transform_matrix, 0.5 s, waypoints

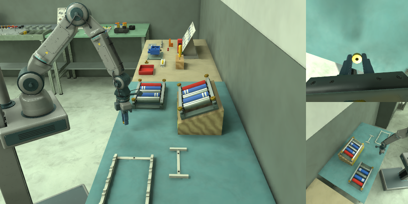R 433 -200 916, 0 0 -100, -12 -99 0, 24. Base. Camera -36 -1312 1637, 44 77 -46, 86 -51 -3
matrix: 0.993 -0.116 0.002 0.433 -0.116 -0.993 -0.002 -0.200 0.002 0.002 -1.000 0.916; gripper: 0.024
base: 0.000 0.000 0.000

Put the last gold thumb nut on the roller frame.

matrix: 0.817 0.576 0.000 0.512 0.576 -0.817 -0.003 -0.170 -0.001 0.002 -1.000 0.938; gripper: 0.000
